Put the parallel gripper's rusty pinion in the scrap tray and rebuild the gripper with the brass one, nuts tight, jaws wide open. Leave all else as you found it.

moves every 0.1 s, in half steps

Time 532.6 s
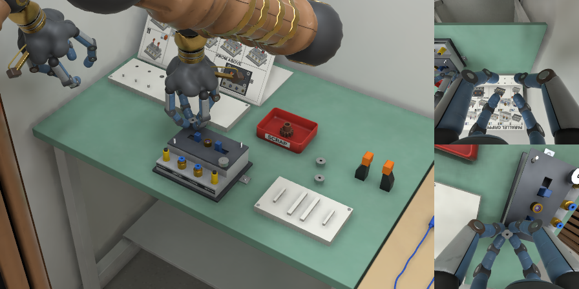C541 R486755564500600499412499452018t500482678i520499678m501519678r482500677e537646482 L417720570526588538406533488050t500535679i535500679m500465679r466500679e345678455

R498498498500600500500i486502492m499483490e486536477
R498500498500600498500e482540474
R498500498500598498500e478540474
R498498498500598500500e476540474
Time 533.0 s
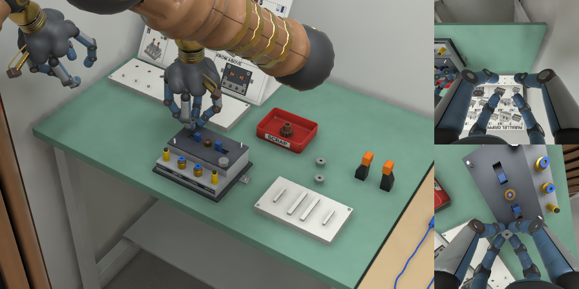C541 R487755564500600499403500524018t500482678i519499677m501519678r482500677e534654477 L417720570526588538406533488050t500535679i535500679m500465679r466500679e345678455

R498498498502600500500e474540474
R498500498502600500500e472542475
R498498500500598500500e468540477
R498498500500598500500e464540479
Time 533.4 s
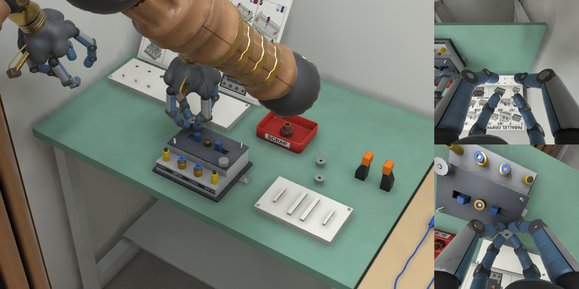C541 R487755564499600500455500589018t500481678i519499677m501519677r482500678e528663471 L417720569526588538406533488050t500535679i535500679m500465679r466500679e345678455

R498498498500598498500e464538479
R498498498500598498500e462538478
R498498500502598500500t501512493i487503493m499484491r512497494e460536480
R498498500502598500500e459532482
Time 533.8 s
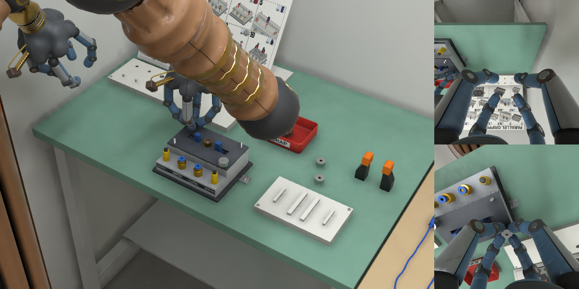C541 R487756564499600500519501598018t500481678i519499677m500519677r482500678e519672466 L417720570526588538406533488050t500535679i535500679m500465679r466500679e345678455

R498498500500598498500e457530486
R498498500500598498500e457528488
R500500500502598498500e459526486
R500500500502598498500e459522488
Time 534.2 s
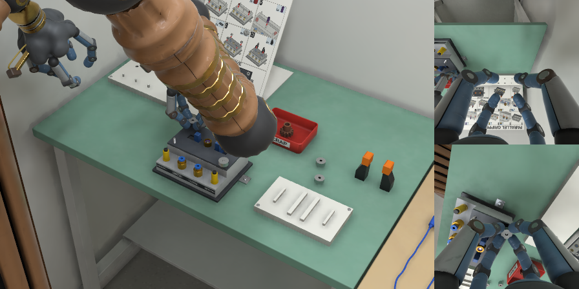C541 R486756564499600500586500551018t500481678i519500677m499519677r481499678e510678462 L417720570526588538406533488050t500535679i535500679m500465679r466500679e345678455

R500500500500598498500t501513493i488502494m502485492r513499493e461520492
R500500500500598498500e462518495
R500498500502598498500e465516493
R500500500502598498500e467514493
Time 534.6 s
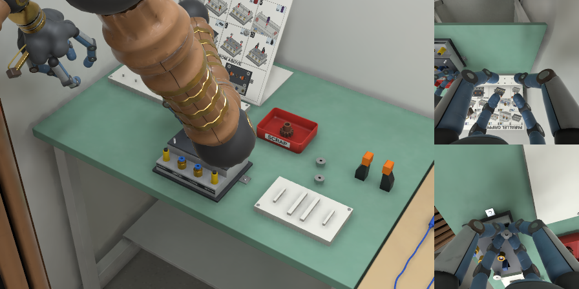C541 R486756564500600500597500478018t500481678i519500677m499519678r481500678e502682461 L417720570526588538406533488050t500535679i535500679m500465679r466500679e346678455

R500500500502600498500e468512497
R500498500500592498500e474508498
R500500498500570500500
R500500498502546500500
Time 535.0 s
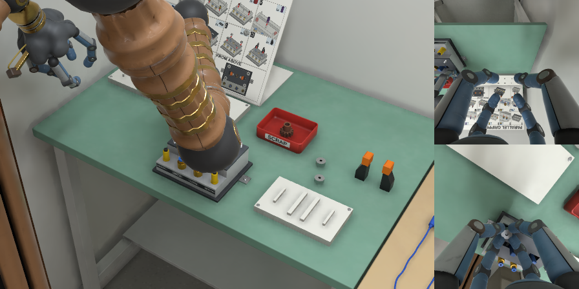C541 R486756564500600500563500422018t500482678i519500677m500519678r481500678e496684460 L417720570526588538406533488050t500535679i535500679m500465679r466500679e346678455

R500500498502522498500
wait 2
Rt500510494i490501495m502486493r512498494
Rt500504498i496500498m501494497r505499498
Rt500499500i501500500m500501500r499500500
Rt500499500r499500500
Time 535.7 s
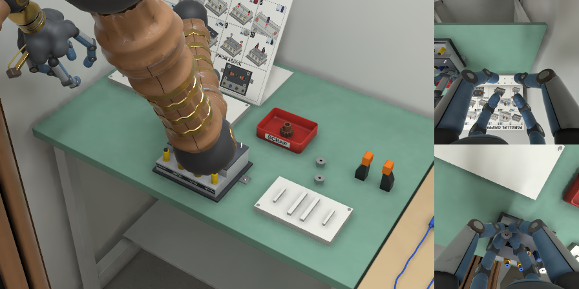C541 R486756564501600500554500416021t500480679i520499678m499520678r480500678e495685460 L417720570526588538406533488050t500535679i535500679m500465679r466500679e346678455

Rt500499500i502500500m500502500r498500500
Rt500498500i502500500m500502500r498500500
Rt500498500i503500500m500502500r498500500
Ri501500500
hold
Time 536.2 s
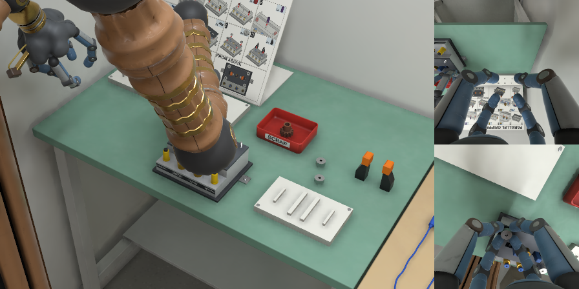C541 R487756564501600500555500416025t500478679i522499678m499523678r477500679e495685460 L417720570526588538406533488050t500535679i535500679m500465679r466500679e346678455

R498496498t500498500i501500500r499500500
R498494498i501500501m501501500r498500500
Ri502500501
R500496498t500499500m500501501
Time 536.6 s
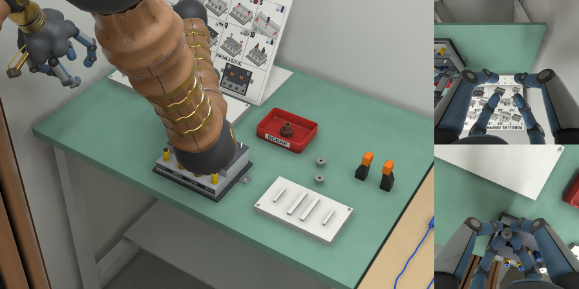C541 R486755564501600500555500416028t500476679i524499678m500524678r476500679e495685460 L417720570526588538406533488050t500535679i535500679m500465679r466500679e345678455

R500496498500482500500
R500496498500460500500m500501500
R500498498500434500500e524490506
R500498498500410500500e533488507
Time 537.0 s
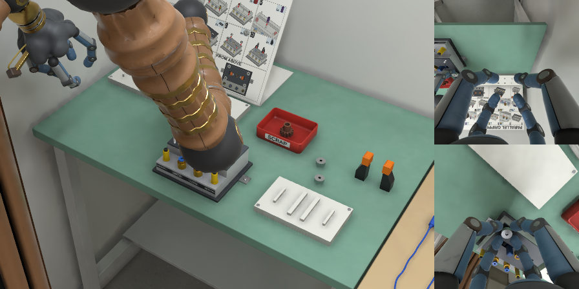C541 R486755564501600500582500443029t500475679i524499679m500524678r476500679e497684460 L417720570527588538406533488050t500535679i535500679m500465679r466500679e345678455

R500498496500400500500e536488505
R500498496500398502500
R500498498500398502500
R500500498500398500500e541478512
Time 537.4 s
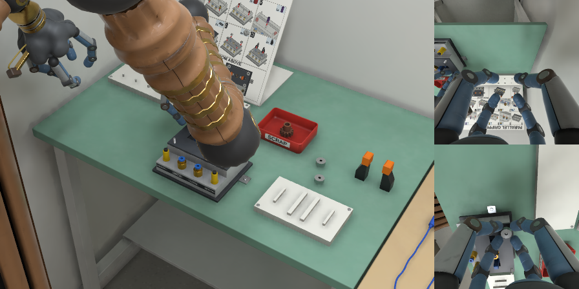C541 R486755564500600501598500518029t500475679i524499679m500525678r476500679e504681461 L417720570527588538406533488050t500535679i535500679m500465679r466500679e345678455

R500498498500398500500e547474514
R502498498500398500500e545474514
R500498496498398502500e543474516
R500498496498398502500e545470518
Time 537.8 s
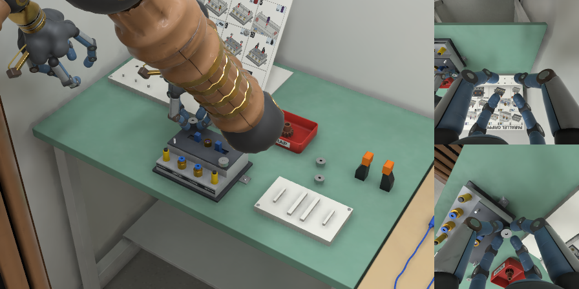C541 R486755564500600500556500583029t500475679i524499679m500525678r476500679e514676463 L417720570526588538406533488050t500535679i535500679m500465679r466500679e345678455

R500496498500398502500e544466520
R500496498500398500500e544462520
R498498498500398500500e542462524
R500498498500398502500e540460526
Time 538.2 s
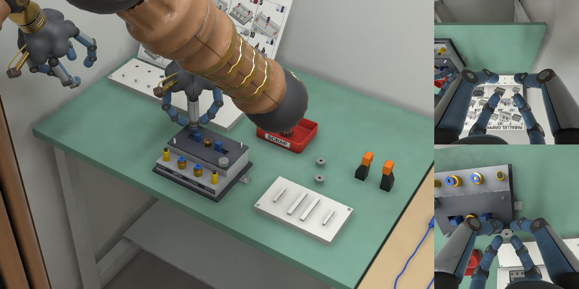C541 R486755564500600501491499600029t500475679i524499679m500525678r475500679e524668468 L417720570526588538406533488050t500535679i535500679m500465679r466500679e345678455

R500498498498398502500e538458526
R500498498498398502500e534458527
R498498498500398502500e530458527
R498496498500398500500e527456529
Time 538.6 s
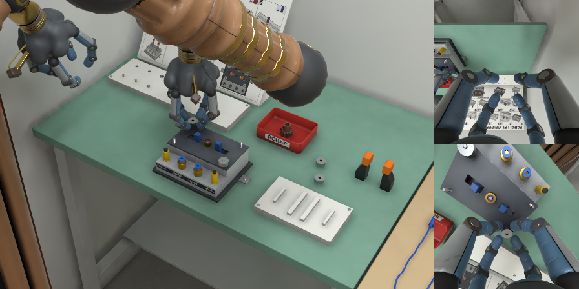C541 R487755564500600500423500564029t500475679i524499679m500525678r475500679e532659473 L417720570526588538406533488050t500535679i535500679m500465679r466500679e345678455

R498498498500398500500e525456530
R500498498500398502500e522458528
R502498498500398502500e520458528
R500498498500398500500e515458530
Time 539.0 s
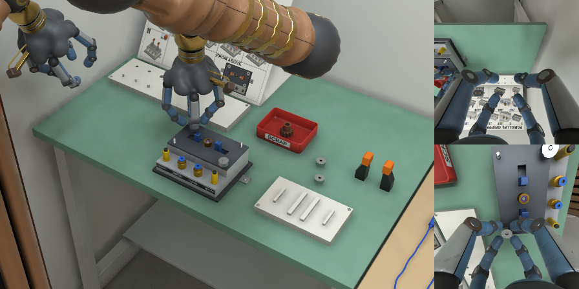C541 R487755564500600500400500490029t500475679i524499679m500525678r475500679e537649480 L417720570526588538406533488050t500535679i535500679m500465679r466500679e345678455

R498498498500398500500e511460529
R500498498500398500500e509460529
R500498498500398500500e507460529
R500498500500400500500e505462529
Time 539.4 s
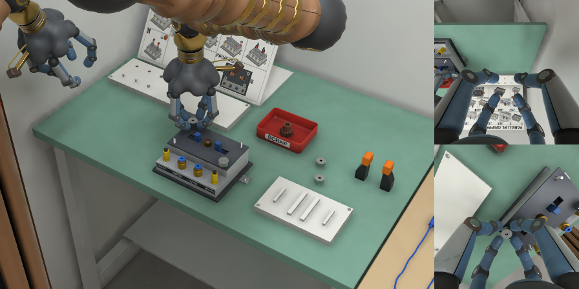C541 R487755564501600500444500417029t500475679i524499679m500525678r475500679e539640486 L417720570526588538406533488050t500535679i535500679m500465679r466500679e345678455

R500498500500416500500
R500498498500438502500
R498498496500464502500
R500500498
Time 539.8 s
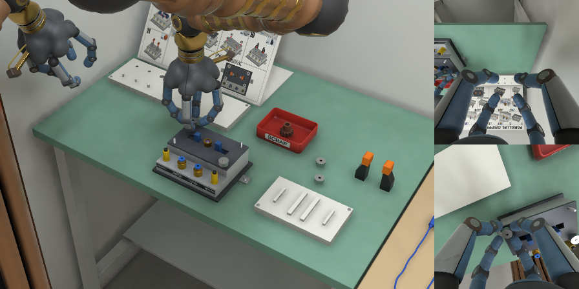C541 R487755564500600500481500402029t500475679i524499679m500525678r475500679e540635489 L417720570526588538406533488050t500535679i535500679m500465679r466500679e345678455

R498502496
R500502496
hold
hold
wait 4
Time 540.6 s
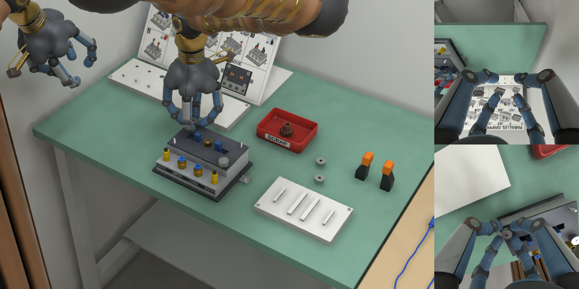C541 R487756564500600500481500402029t500475679i524499679m500525678r475500679e540636489 L417720570526588538406533488050t500535679i535500679m500465679r466500679e345678455

hold
Rt500504500i496501500m500496500r504500500
hold
Rt500504500i495500500m500496500r505500500
Rt500504500i496500500m500496500r504500500
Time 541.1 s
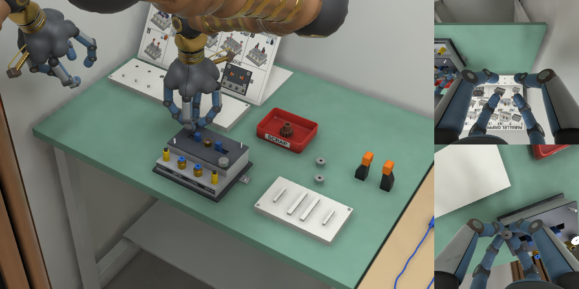C541 R487756564500600500481500402022t500479679i521500679m500521679r479500679e540636489 L417720570526588538406533488050t500535679i535500679m500465679r466500679e345678455

Rt500502499i496500498m500497498r504500498
Rt500505497i491500495m500492496r509500495
Rt500507495i487500492m500488493r513500492
hold
Rt500507496
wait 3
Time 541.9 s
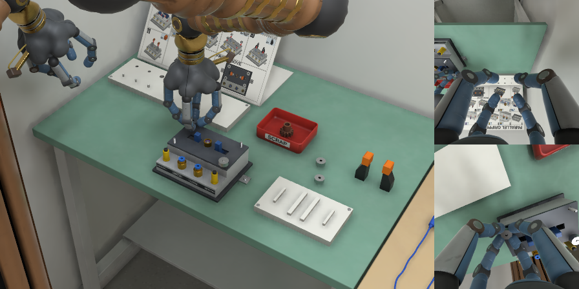C541 R487756564500600500481500402018t500481677i519500678m500519678r480500678e540636489 L417720570526588538406533488050t500535679i535500679m500465679r466500679e345678455

R500496496500508500500
R500496496500528500500
R500496496500552500500
R500496498500576500500t500508496i487501493m500488493r515499492e495524486
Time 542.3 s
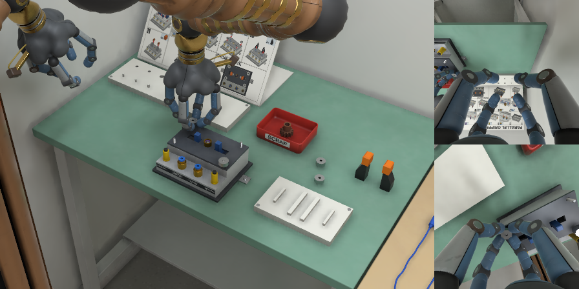C541 R487756564500600500461500408018t500481677i518500678m500519678r480500678e540638487 L417720570526588538406533488050t500535679i535500679m500465679r466500679e345678455

R500498498500594500500t500509495i485501492m500486492r517499491e494528483
R500498498500600498500t500510495i484501491m500485491r518499490
R500496498500600498500m500484491r517499490
R500498498500600500500
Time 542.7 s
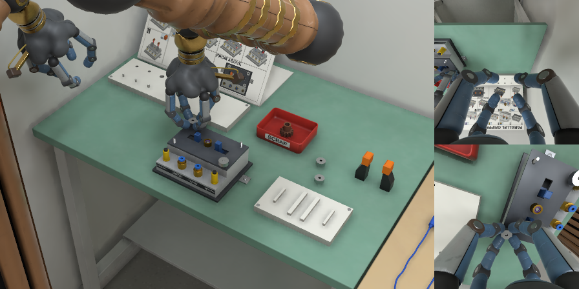C541 R487756564500600499409500459017t500482677i518500678m500519677r480500678e538646482 L417720570526588538406533488050t500535679i535500679m500465679r466500679e345678455

R500498498500600500500e484538474
R500496500500600498500e484536478
R500496500500600498500e480538476
R500496498500600500500e478540474
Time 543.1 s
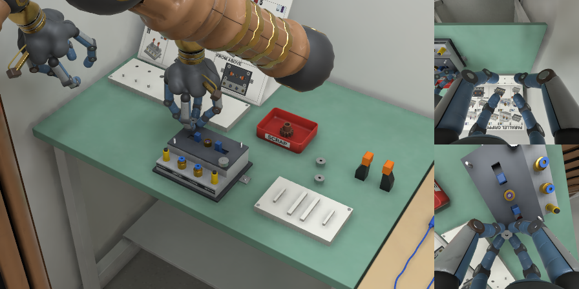C541 R487756564500600499406500534017t500482677i519499678m501519677r481500678e534655476 L417720570526588538406533488050t500535679i535500679m500465679r466500679e345679455

R500496498502600500500e474538474
R500496500502600498500e472538475
R500496500500600498500e468538479
R500496500500600500500i483503490m498485491r516499491e466540479
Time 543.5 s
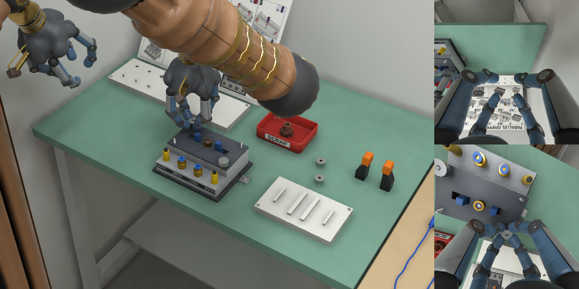C541 R486756564499600500456500590017t500482678i519499678m501519677r481500678e528664471 L417720569526588538406533488050t500535679i535500679m500465679r466500679e345678455

R500496500500600500500e466538479
R500496500500600498500e464536479
R500496500502600498500e460534480
R500496498502600498500e458532480
